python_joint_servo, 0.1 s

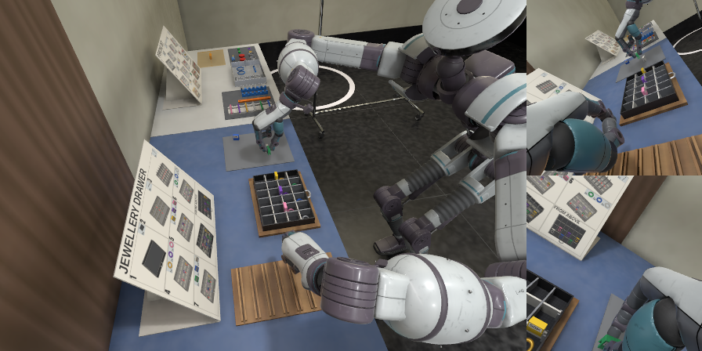R joints 130 46 -85 119 58 -90 82, 736 -115 83, 2 0 -100, 98 -18 2, 0, tips 21 46 153, 24 70 155, 9 55 79. L joints 99 52 -37 76 107 -89 -56, 815 373 92, 6 -19 -98, -24 95 -20, 0, tips 45 -96 117, 40 -136 150, 7 -50 80. Torso joints 281. Base. Camera 966 719 742, -17 -71 -68, -96 28 -5
right.servo_j([2.261, 0.795, -1.485, 2.082, 1.005, -1.577, 1.437])
right.gripper.move(0.000)
right.move_thumb(0.021, 0.046, 0.153)
right.move_index(0.024, 0.070, 0.155)
right.move_middle(0.009, 0.055, 0.079)
left.servo_j([1.725, 0.908, -0.641, 1.331, 1.871, -1.550, -0.970])
left.gripper.move(0.000)
left.move_thumb(0.045, -0.096, 0.117)
left.move_index(0.040, -0.136, 0.150)
left.move_middle(0.007, -0.050, 0.080)
torso.move(0.281)
base.move(0.000, 0.000, 0.000)

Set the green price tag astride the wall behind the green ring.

right.servo_j([2.271, 0.667, -1.494, 2.070, 1.000, -1.675, 1.575])
right.move_thumb(0.022, 0.054, 0.150)
right.move_index(0.026, 0.062, 0.152)
left.servo_j([1.725, 0.909, -0.640, 1.332, 1.872, -1.550, -0.970])
left.move_middle(0.007, -0.050, 0.081)
